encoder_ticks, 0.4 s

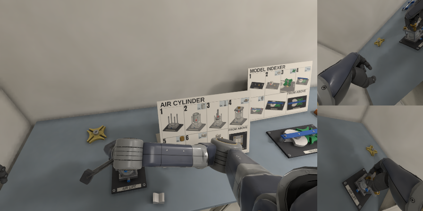R joints 18 51 -81 108 22 -89 57, 424 35 130, -1 1 -100, 95 33 0, 0, tips 14 36 123, 17 58 125, 7 44 66, -10 41 59, -21 40 53. L joints 98 85 -83 118 89 -61 -1, 397 334 232, 0 0 -100, -94 34 -1, 12, tips 15 -28 124, 15 -66 125, 7 -44 74, -10 -40 66, -21 -39 60. Torso joints 653. Base. Head -18 42. Camera 113 -24 671, 71 -23 -67, -31 -95 0
2251,2626,1129,3280,2299,1039,2701,0,14,36,123,17,58,125,7,44,66,-10,41,59,-21,40,53,3162,3014,1104,3387,3062,1352,2039,12,15,-28,124,15,-66,125,7,-44,74,-10,-40,66,-21,-39,60,653,0,0,2048,1844,2526

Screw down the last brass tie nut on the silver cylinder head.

2051,2624,1212,3181,2185,765,3059,0,20,56,116,19,39,116,7,44,63,-10,42,56,-21,41,51,3163,3013,1102,3390,3059,1353,2041,11,15,-28,124,15,-66,125,7,-43,74,-10,-40,66,-21,-39,59,654,0,0,2048,1846,2526
